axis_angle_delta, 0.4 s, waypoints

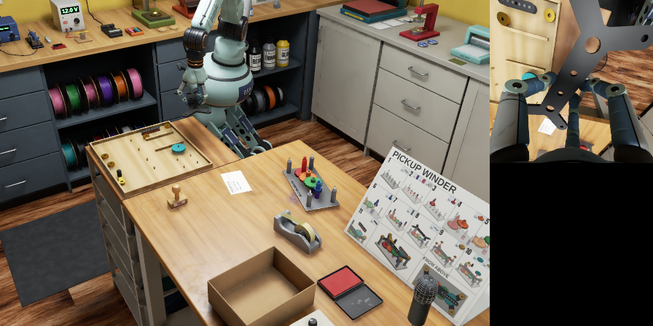R 87 -517 949, -6 -2 -100, 70 71 -6, 33, tips 0 -34 147, 13 14 143, -15 14 143. Base. Camera 1071 -1940 1824, -39 73 -56, 88 48 1

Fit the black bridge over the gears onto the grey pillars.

position: 0.0 0.0 0.0; rotation: -0.02 0.14 -0.99 0.6; gripper: 1.9; thumb: 0.0 1.9 -0.7; index: -0.7 -1.1 -0.5; middle: 0.7 -0.9 -0.5
base: 11.8 1.9 -0.1
